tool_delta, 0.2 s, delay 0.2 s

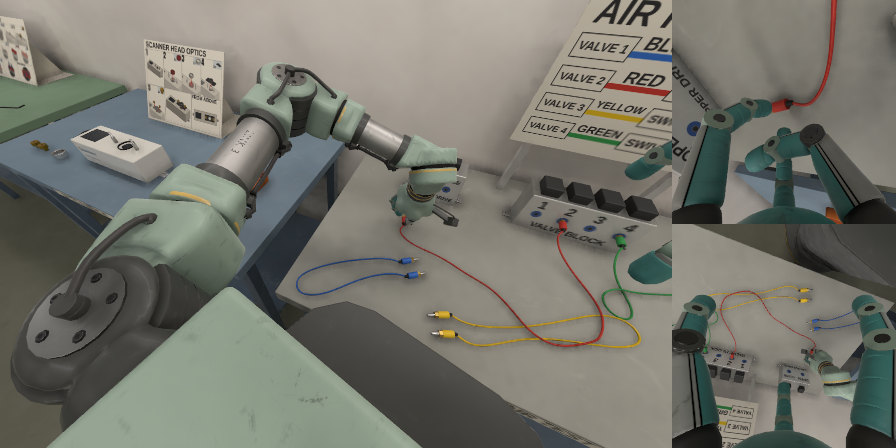R 298 151 121, 0 100 0, -80 0 60, 142, tips 0 -82 147, 71 41 147, -71 41 147. L 190 493 444, 8 94 33, -21 34 -92, 34, tips 0 -29 102, 20 -12 147, -20 -11 146. Base. Head 36 49. Camera 536, 0 76 65, 100 0 0

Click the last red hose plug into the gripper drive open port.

R500500500500500500500i500500500m500500500 L499509525500500500499t500500500i500500500m499501499 B500500500
